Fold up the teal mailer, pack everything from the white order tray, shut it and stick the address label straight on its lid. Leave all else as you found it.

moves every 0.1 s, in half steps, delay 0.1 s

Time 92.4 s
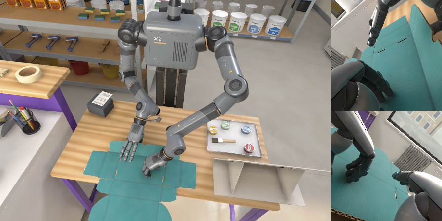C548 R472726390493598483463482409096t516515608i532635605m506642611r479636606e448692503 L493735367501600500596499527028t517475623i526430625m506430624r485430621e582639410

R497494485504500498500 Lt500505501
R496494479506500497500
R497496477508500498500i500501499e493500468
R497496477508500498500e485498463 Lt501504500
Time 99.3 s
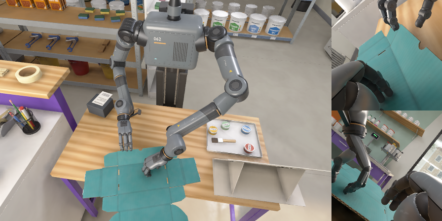C548 R462722392509582444514443419039t517519623i526575625m506575625r485575621e432683522 L493735367501600500596499527031t517477623i526430625m506430624r485430621e582639410

R501502498t500506500i500497500m500498500
R502510489t499496501i500503501m500501501
R502516480 Li500499500
R503520479
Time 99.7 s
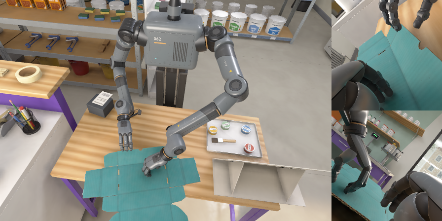C548 R462723391509582444514443419030t517525623i526570624m506572625r485573621e433684521 L493735367501600500596499527030t517476624i526429625m506430624r485430621e582639410

R503522479t500498500
R503520479
R503520479
R503520479 Li500501500
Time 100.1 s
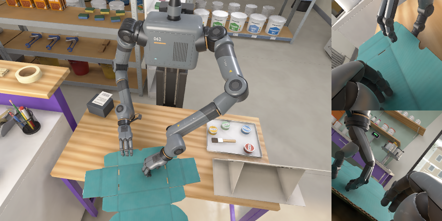C548 R463727387509582444514443419034t517521623i526572625m506573625r485573621e437687517 L493735367502600500596499527030t517476624i526429625m506430624r485430621e582639410

R503518479 Lt499502500
R503512488
hold
hold
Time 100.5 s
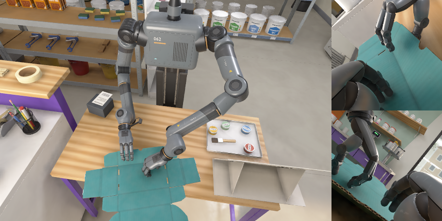C548 R464731383509582444514443419035t517521623i526572625m506573625r485573621e440689513 L493735367501600500596499527031t517477624i526430625m506430624r485430621e582639410

Rt500503500i500497500m500497500r500497500
Rt500505500i500495500m500494500r500495500
Rr500495500
Rt500504500i500495500m500494500r500495500
